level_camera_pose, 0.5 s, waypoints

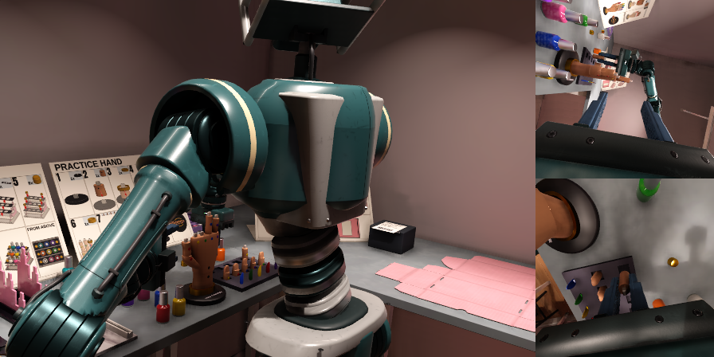R -120 456 1348, -1 100 0, -81 -1 59, 16. L -172 344 1046, 26 0 97, 0 -100 0, 56. Base. Camera 527, 1 18 98, 100 -7 0
R470614587499600500419499559016 L457586511526500597500400500056 B500500500

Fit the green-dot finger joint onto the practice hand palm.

R465586575500600500419500559008
